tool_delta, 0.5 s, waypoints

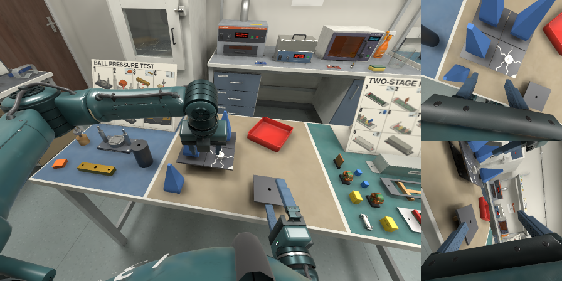R 166 404 225, 1 4 100, 0 -100 4, 110. L -16 358 352, 1 95 30, 100 -1 -2, 59. Base. Camera 514, 0 67 74, 100 0 0

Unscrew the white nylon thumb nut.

R500500500 L535541532502474492484
